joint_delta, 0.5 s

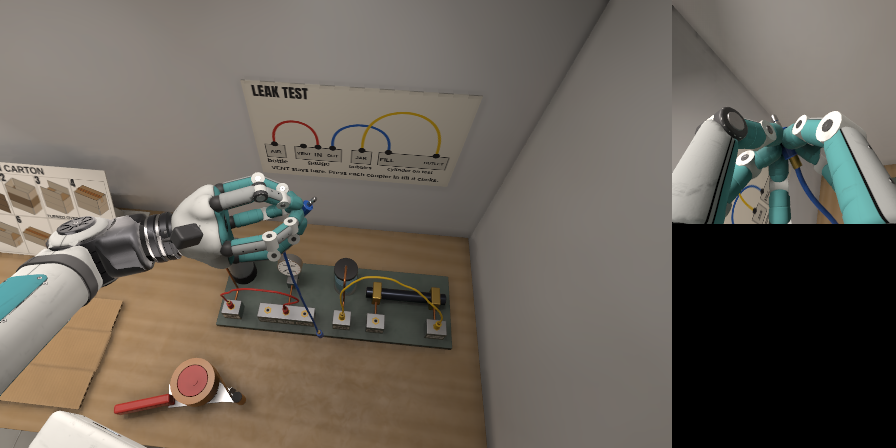R joints -20 -16 136 -98 75 -59, 503 -97 653, 59 -81 -1, 0 1 -100, 14, tips 0 -13 142, 9 -3 140, 13 10 143, -13 10 143, -9 -3 140. Torso joints 788. Base. Camera 262 -248 1069, 49 19 -85, 37 -93 0

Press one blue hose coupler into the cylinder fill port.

R500501499500500500486t500502499i497502498m490496495r510495495l503501499 B450593501
